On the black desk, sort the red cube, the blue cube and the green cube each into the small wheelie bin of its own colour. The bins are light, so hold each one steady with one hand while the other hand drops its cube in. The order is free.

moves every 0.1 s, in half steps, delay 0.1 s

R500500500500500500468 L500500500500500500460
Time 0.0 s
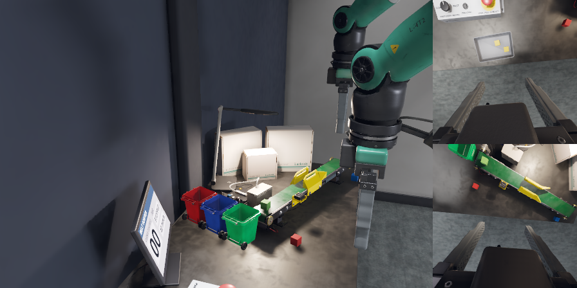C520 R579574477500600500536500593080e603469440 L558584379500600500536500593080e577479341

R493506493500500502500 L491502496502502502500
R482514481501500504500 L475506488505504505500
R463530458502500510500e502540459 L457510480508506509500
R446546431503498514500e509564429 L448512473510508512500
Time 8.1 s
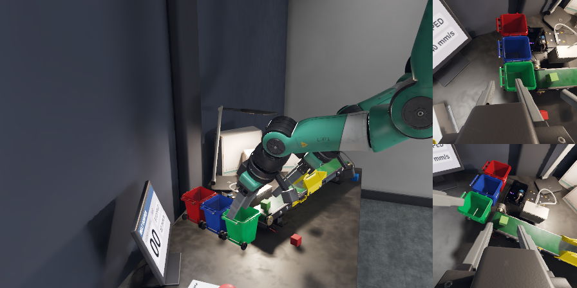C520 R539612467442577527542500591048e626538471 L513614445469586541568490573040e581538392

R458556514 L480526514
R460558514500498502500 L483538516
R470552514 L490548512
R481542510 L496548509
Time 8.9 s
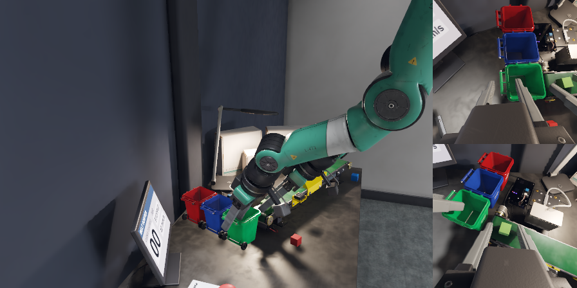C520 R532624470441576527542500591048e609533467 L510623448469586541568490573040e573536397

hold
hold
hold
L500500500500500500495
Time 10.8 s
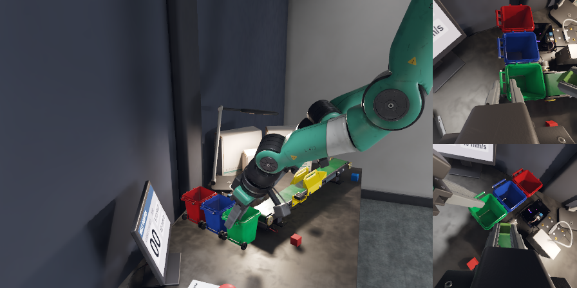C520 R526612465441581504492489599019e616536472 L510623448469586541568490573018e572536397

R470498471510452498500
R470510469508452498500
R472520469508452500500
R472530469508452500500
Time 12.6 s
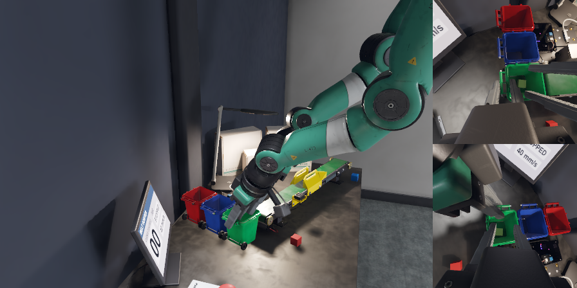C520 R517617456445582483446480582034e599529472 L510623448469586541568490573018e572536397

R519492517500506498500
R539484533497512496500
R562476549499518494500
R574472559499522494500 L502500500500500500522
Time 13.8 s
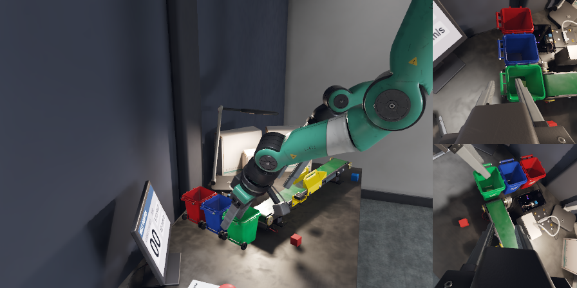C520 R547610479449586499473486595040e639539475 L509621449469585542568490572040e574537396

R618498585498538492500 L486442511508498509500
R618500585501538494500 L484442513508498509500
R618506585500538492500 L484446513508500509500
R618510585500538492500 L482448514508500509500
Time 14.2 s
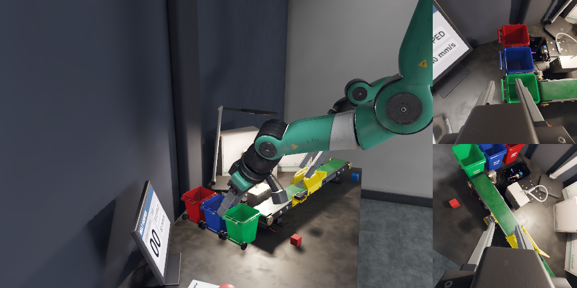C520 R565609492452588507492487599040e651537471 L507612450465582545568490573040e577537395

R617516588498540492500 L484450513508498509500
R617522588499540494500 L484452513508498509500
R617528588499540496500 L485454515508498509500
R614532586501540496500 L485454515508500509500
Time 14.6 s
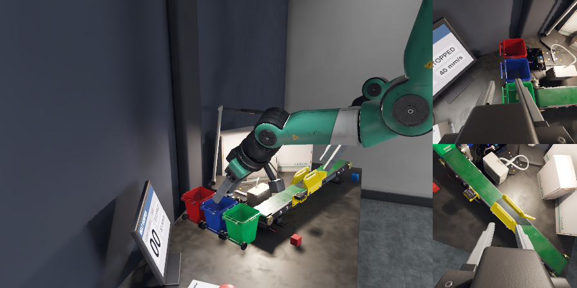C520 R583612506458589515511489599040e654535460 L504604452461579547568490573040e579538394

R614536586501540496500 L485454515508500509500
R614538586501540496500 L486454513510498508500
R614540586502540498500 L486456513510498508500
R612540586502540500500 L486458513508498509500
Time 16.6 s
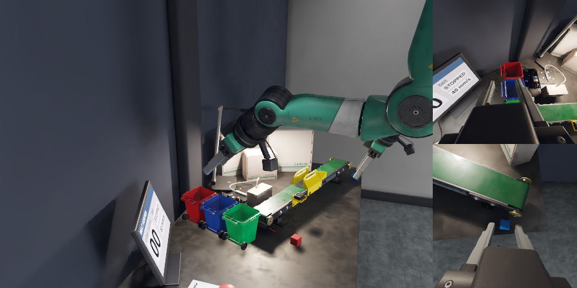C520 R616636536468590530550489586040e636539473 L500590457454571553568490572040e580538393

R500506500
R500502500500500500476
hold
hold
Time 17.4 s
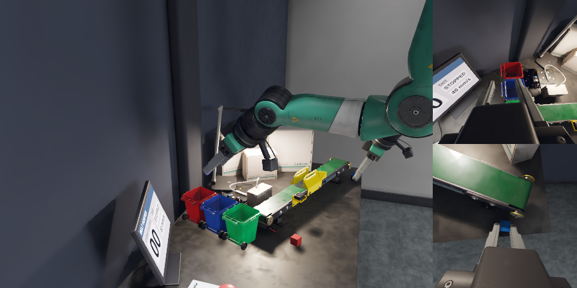C520 R616637536468590530550489586019e636539474 L500590457454571553568490572040e580538393

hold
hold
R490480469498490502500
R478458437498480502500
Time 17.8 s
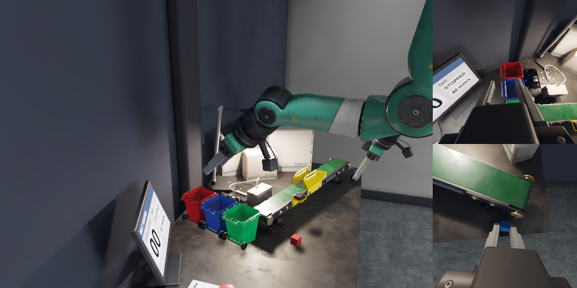C520 R616637536469590530549489586019e636539473 L500590457454571553568490572040e580538393

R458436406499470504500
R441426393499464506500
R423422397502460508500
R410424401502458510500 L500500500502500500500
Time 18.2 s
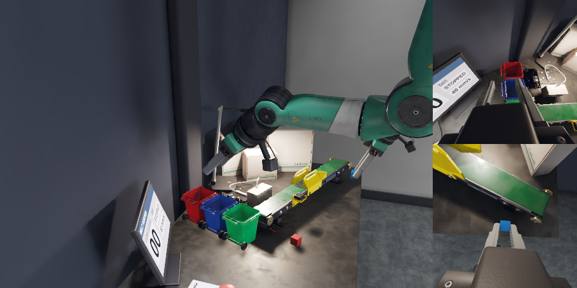C520 R608626521463590523534490593020e639536457 L499590457454571553568490572040e580538393

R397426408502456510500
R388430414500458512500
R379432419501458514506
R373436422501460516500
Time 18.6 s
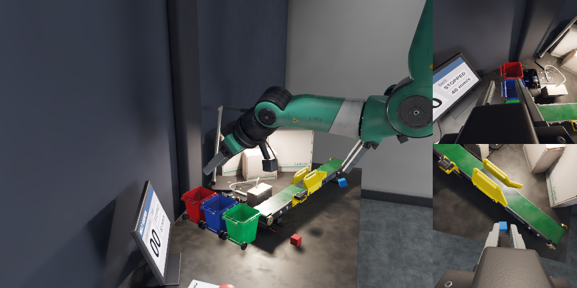C520 R592616508455588516513489599020e651534454 L500590457454570554568489572040e580538393

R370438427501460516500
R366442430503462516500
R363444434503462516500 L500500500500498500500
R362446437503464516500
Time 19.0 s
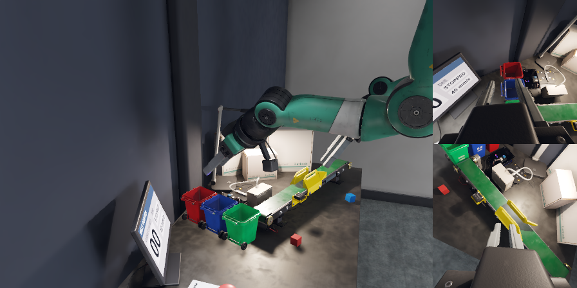C520 R573607497446584507494488599016e656535464 L500590457454570554568489573040e580538393

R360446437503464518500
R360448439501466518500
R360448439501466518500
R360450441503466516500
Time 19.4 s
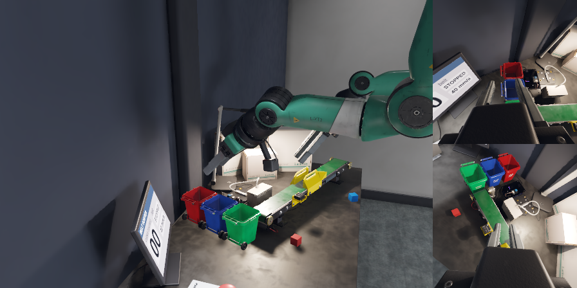C520 R552599488439579498478485596016e647538473 L500590457453570553567489573040e580538393

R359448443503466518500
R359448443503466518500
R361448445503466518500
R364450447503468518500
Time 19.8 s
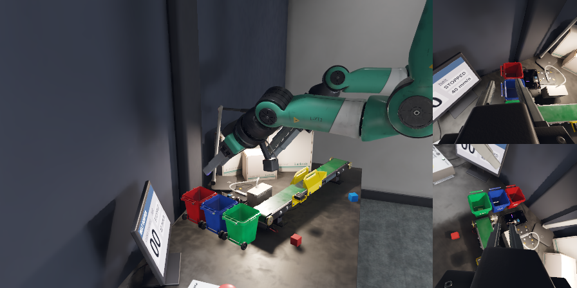C520 R530591480433574489463480591016e631538477 L500590457453570553567489573040e580538393

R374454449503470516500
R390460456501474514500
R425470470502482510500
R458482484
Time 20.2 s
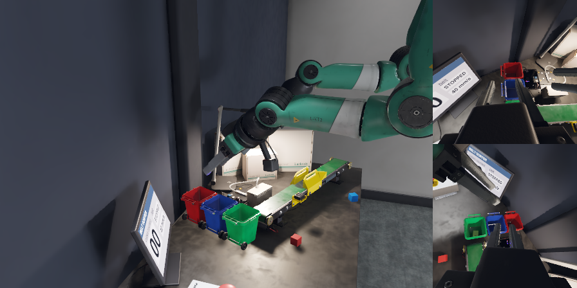C520 R512585473430569480452476584016e616536478 L499590457453570553567489573040e580538393

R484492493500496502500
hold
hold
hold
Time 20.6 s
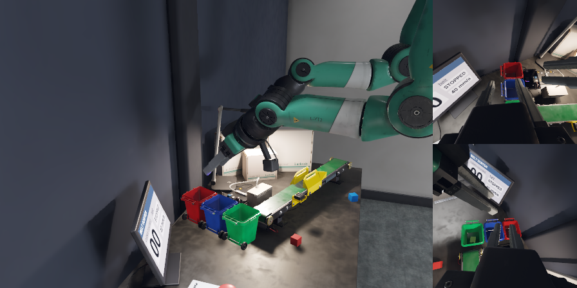C520 R510584472430568479450475583016e614535478 L500590457453570554567489573040e580538393

R500502500
R500510500e502510500 L500508500e500510500
R500524500e502524500 L500522500e500524500
R500542500e502542500 L500542500e500542500
R502560500e500554500 L500560500e500552500
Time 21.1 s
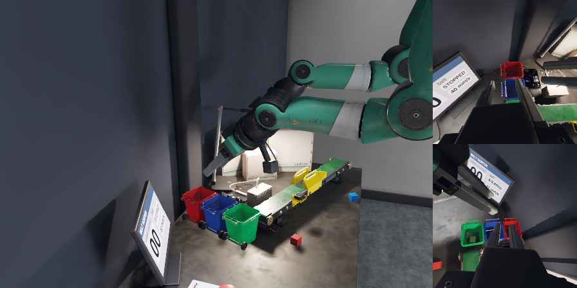C520 R510587472430568479450475583016e614538478 L500593457453570554567489573040e580541393

R500568500e500558500 L500568500e498558500
R500568500e500558500 L500568500e500558500
R500564500e500558500 L500564500e500558500
R500560500e500558500 L500560500e500558500
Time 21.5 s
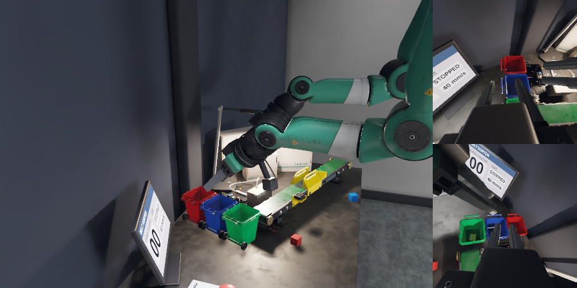C520 R510597472430568479450475583016e614547478 L500603457453570554567489573040e580550393

R500558500e500558500 L500560500e500558500
R500556500e500558500 L500556500e500558500
R500550500e502558500 L500550500e502558500
R500536500e502552500 L500536500e502552498
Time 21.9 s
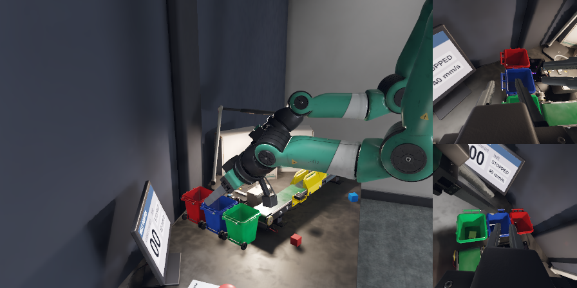C520 R510606472430568479450475583016e614556478 L499612457453570554567489573040e580558393

hold
hold
hold
hold
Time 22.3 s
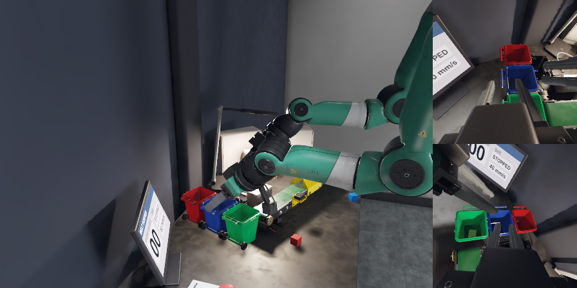C520 R510608472430568479450475583016e614560478 L500614457453570554567489573040e580563393

R523502524498514498530 L501496504502500502500
R544502547495526497500 L502490508505498505500
R564502569493540495500 L502486512505496507500
R572502576493544495500 L505484515505496507500
R574502578493546497500 L503484516505496507500
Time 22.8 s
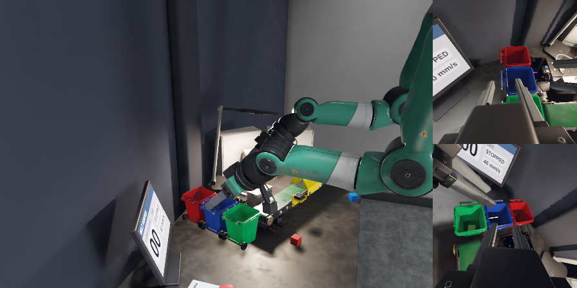C520 R517608478429569486461478590044e622562478 L500613458451568554567489574040e581563393

R574502578491546498500 L503486518507496507500
R574502579492548500500 L505488515507496507500
R574502579492548500500 L505488517507496507500
R574502578492548502500 L503488518507496507500
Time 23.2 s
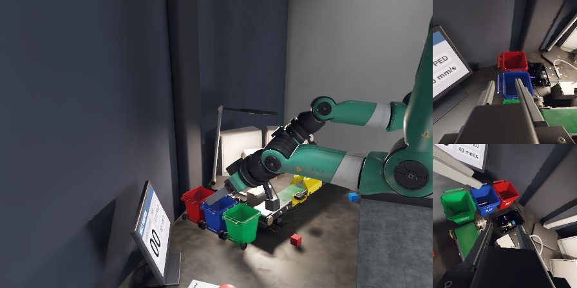C520 R528609491428569501484483597046e633563476 L500611461448564556566489575040e583563392

R574502578490546502500 L503488516505496507500
R574502578491546504500 L503488518505496507500
R574502578491546506500 L505488515505496507500
R572502576491546508500 L503488518507496507500
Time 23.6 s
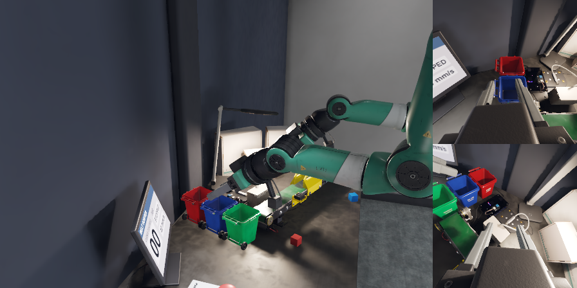C520 R539609503429569515509488599046e642563474 L501609463444561556564489576040e584563392

R568500570493542507500 L505490515507496505500
R548500550495532505500
R528500529 L503496506
L500498502500500502500
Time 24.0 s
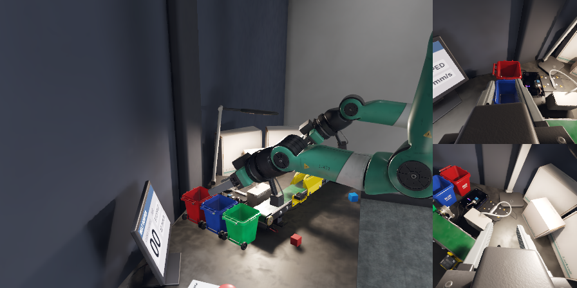C520 R549609513431567527530492595046e647562471 L502608465441557557563488577040e584563392

hold
hold
hold
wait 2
L500500498
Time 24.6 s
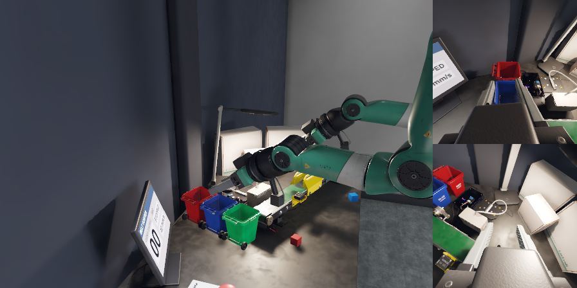C520 R550609513432567528532492595046e647562471 L501607466441557557563489576040e584563392

hold
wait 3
B499504498
B497516491
B495532481
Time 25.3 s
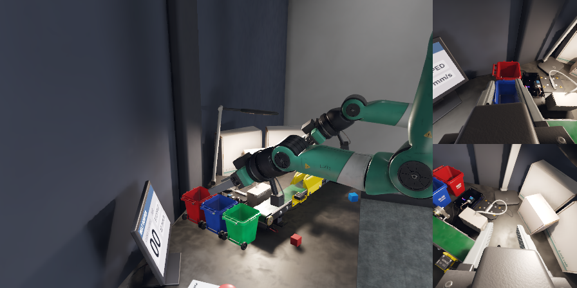C520 R550609513432567529532492594046e647562468 L501607465441557558564489576040e584563390

L497500493 B493547472
B491556466
B491559465
B491555467
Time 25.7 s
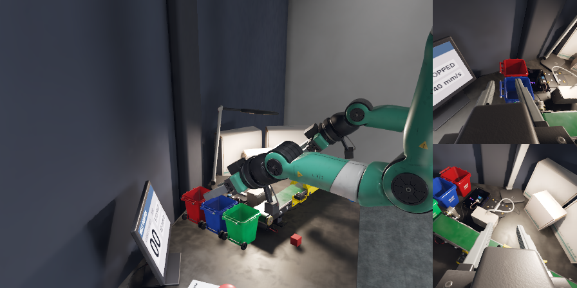C520 R550609500434567534539493592046e643562446 L498607456446557562569489571040e573563373

B493545473
B495530482
hold
hold
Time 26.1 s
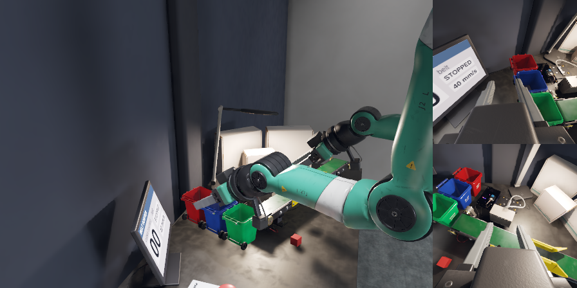C520 R549609488437567538545493589046e639562431 L494607447450557565574489566040e565563362

hold
hold
hold
hold
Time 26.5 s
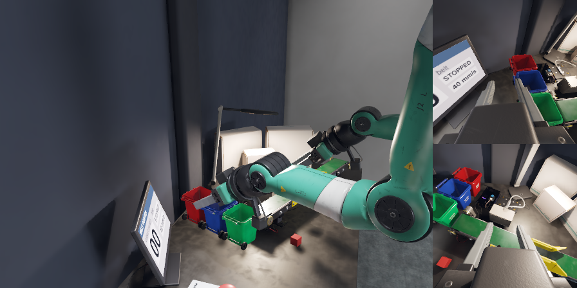C520 R549609489437567538545492589046e639562432 L494607448450557565574489566040e565563363

R506500501500502500500
R533500502495514497500 L503504504498498498500
R564502506493526493500 L506508509495498497500
R591508509488538490500 L509512515493496495500
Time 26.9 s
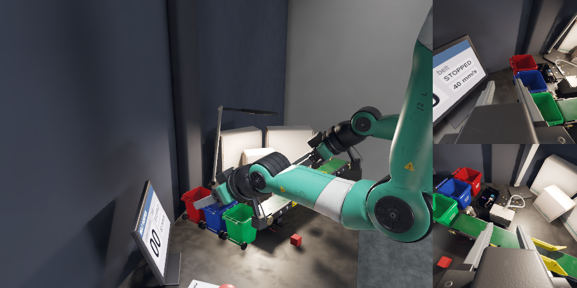C520 R551609489438568539548493588046e641562431 L494608448450557565574489567040e565563363

R602514511486544490500 L511512516493496493500
R604522513486548492500 L511514516493496493500
R605528515487548494500 L511514514493496493500
R603532517489548494500 L511514514493496493500
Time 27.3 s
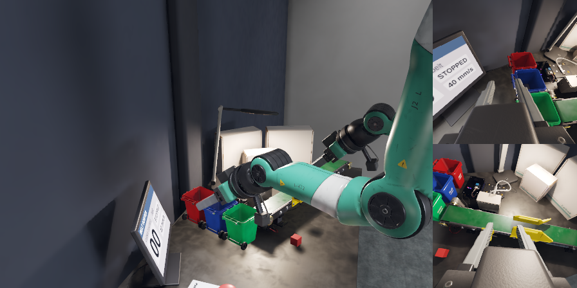C520 R566611490451574547566496575046e647560426 L496609451451561562572489569040e564563366

R601534517489548494500 L511514514493496493500
R599536518489548496500 L509512517493496493500
R599538516489550496500 L509514517493496493500
R597540516489550498500 L511512514493496495500
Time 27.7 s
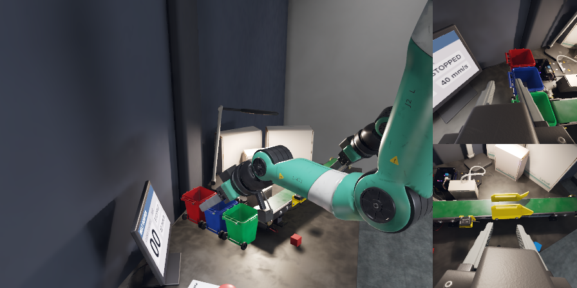C520 R582616493466578553583499556046e649559421 L497612453452565558570489571040e562562368

R596540514491550496500 L511512514495496493500
R594538515491548498500 L511512514495496495500
R588536514493546497500 L509512515495496493500
R565526510496534499500
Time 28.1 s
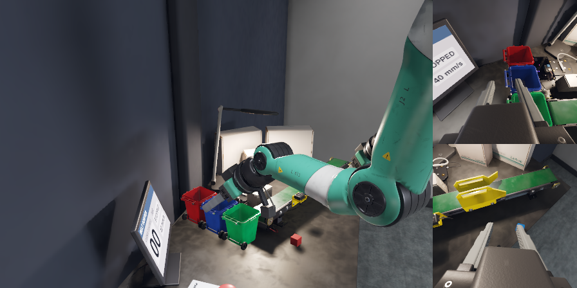C520 R597623495481581555595500533046e648558417 L499614455452569555568489572040e561562371

R538514507 L503504506
hold
hold
hold
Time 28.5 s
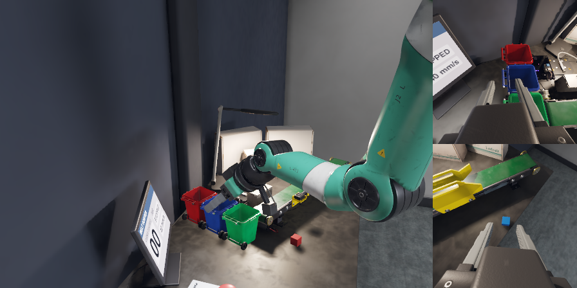C520 R603625496487582556598500521046e647558416 L499614456453570553567489573040e561562372

R500500500
hold
hold
L500500502
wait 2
L500500502
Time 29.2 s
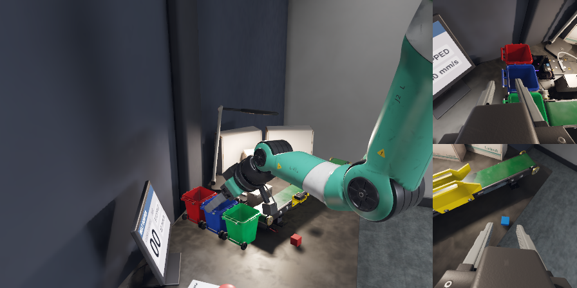C520 R603625496488582556598500521046e647558416 L500614456453570553567489573040e561562372

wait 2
R499520515 L493500507500502500500
R495540527 L484504513500504500500
R495556536 L481518520
R492558534500502500500 L482532522500504500500
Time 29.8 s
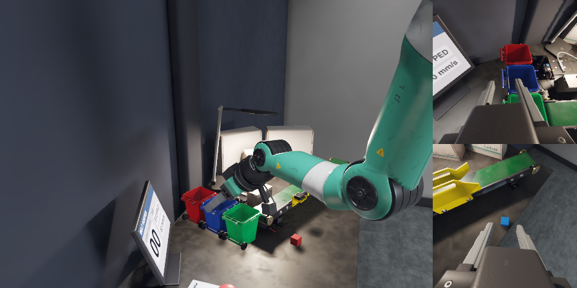C520 R603628499488582556598500521046e644559418 L498615458454570554568489572040e559561374

R495552525 L489544516
R497542517 L494546511
R498528509 L497534507500502500500
hold
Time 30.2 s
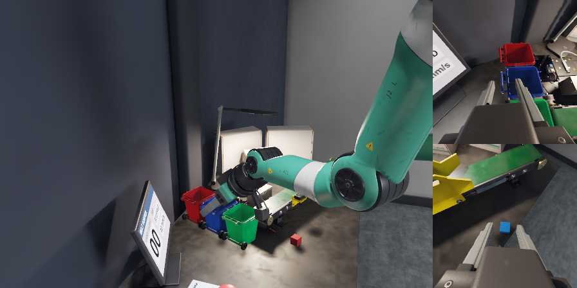C520 R602636503488582556598500521046e640561422 L496621460454570554569489572040e557560378

hold
R500502500500500500470 L500502500500500500475
hold
L500500500
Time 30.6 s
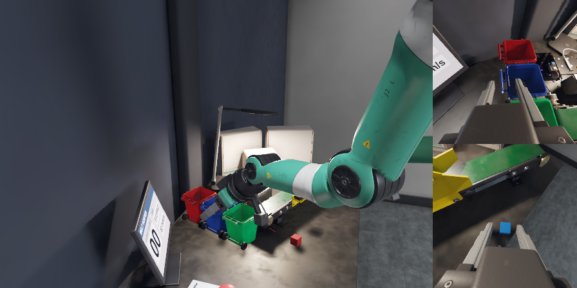C520 R602638503488582556598500521046e640561422 L496623460455570555569489571040e556560378

hold
hold
hold
hold
R500500500500500500495 L500500500500500500495
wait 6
R500500502
hold
hold
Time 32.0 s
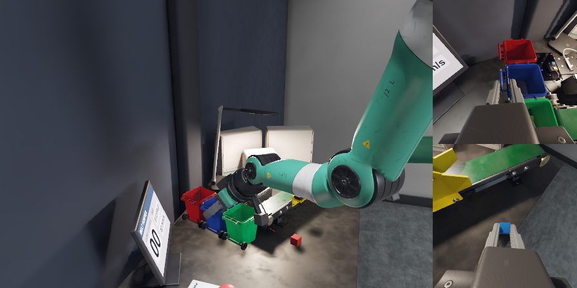C520 R602638503488582556598500521019e640561422 L496623460455570555569489571019e556560378

hold
R478482492500488498500
R456466482500476498500
R431448470502462498500
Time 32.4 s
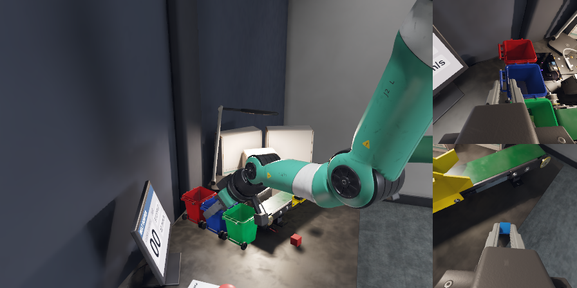C520 R600636502486582556597499525019e641561422 L496623460455570555569489571019e556560378

R418442463504454499500
R411440460504450501500
R407440461506450501500
R405444461506450501500
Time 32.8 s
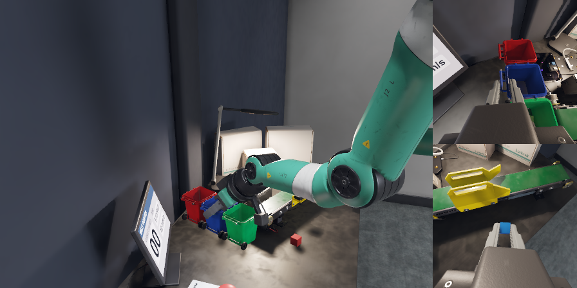C520 R587627497474581553588498547019e645560423 L497623460455570555569489571019e556560378

R403446460508450500500
R401450460509448502500
R401454460509448504500
R399458462509450504500
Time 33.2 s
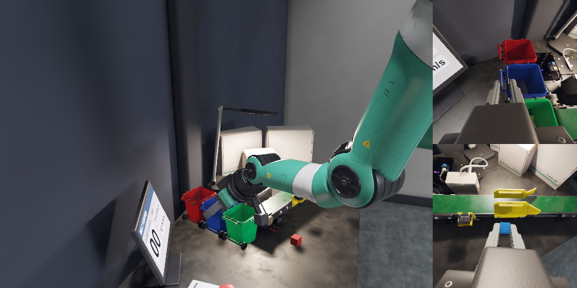C520 R572619491460578548572495569019e646561427 L497623460455570555569489571019e556560378

R397462463511450504500
R395468463511450502500
R391472464511450502500
R389476464511450502500
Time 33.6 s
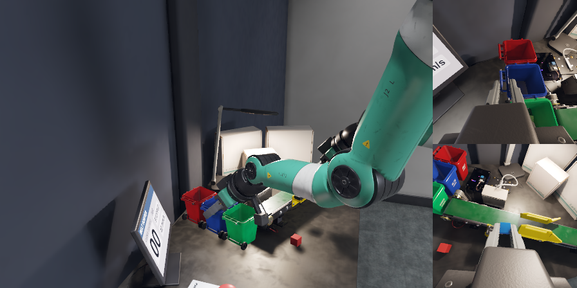C520 R556613485448575540552491585019e642562432 L497623460455570555569489571019e556560378

R387478464511450502500
R387482464511450502500
R387486464509450502500
R388492466509450502500
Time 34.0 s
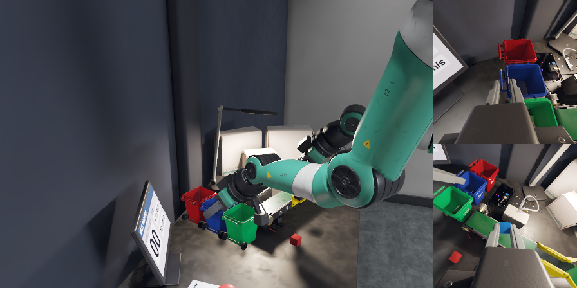C520 R539611480438573529528486595019e633563437 L497623460455570555569489571019e556560378

R388498466509450502500
R388504466511450502500
R390512466511450502500
R394522465511452504500
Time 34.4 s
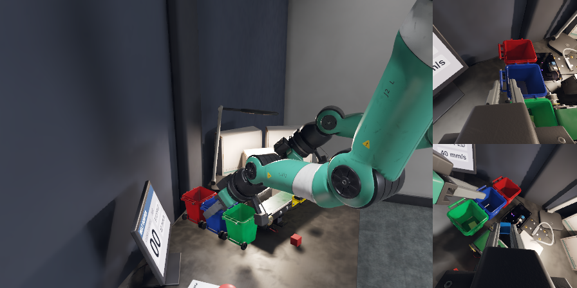C520 R521611474431571515502481598019e620563442 L497623460455570555569490571019e556560378

R402534466509454504500
R415540469507460505500
R432540474507466505500
R456530484505478503500
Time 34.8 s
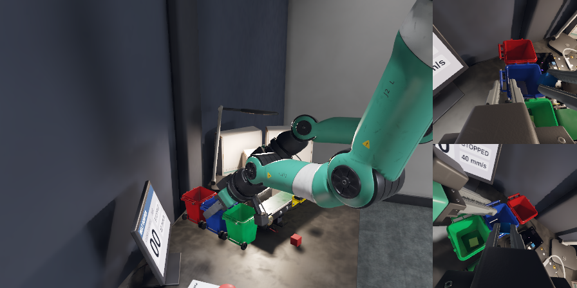C520 R507616469428569502480477595019e607560447 L496623460455570555569490571019e556560378

hold
L500500500
R500502500500498500500
hold
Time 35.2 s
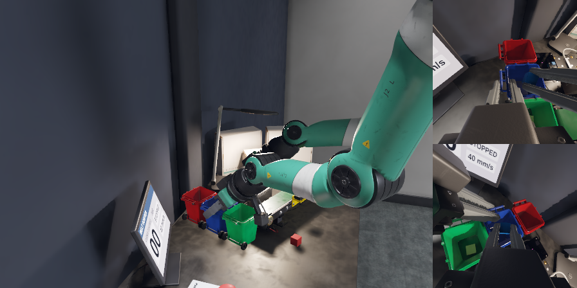C520 R504618468427568499476475594019e604558448 L496623460455570555569489571019e556560378

hold
hold
R500500500500500500515
hold
hold
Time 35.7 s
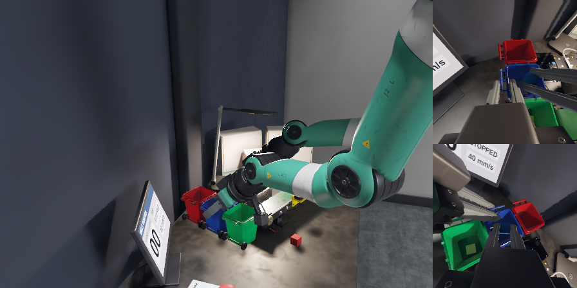C520 R504618468427568499475475594020e604558448 L496623460455571555569489571019e556560378

hold
R504502497
R519492504496508499500
R539480513493516497500
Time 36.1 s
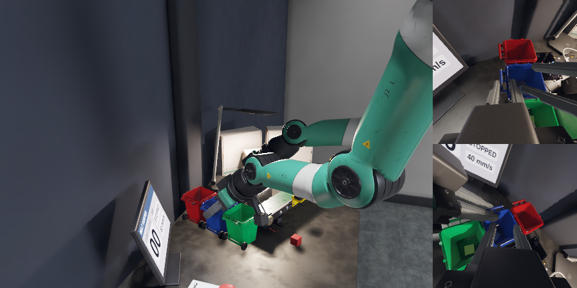C520 R504618469427568499476475594034e604559448 L496623460455571555570490571019e556560378

R561470513489526496500
R573468507489530496500 L498500500500500502521
R574470494487532498500
R576480483488532500514
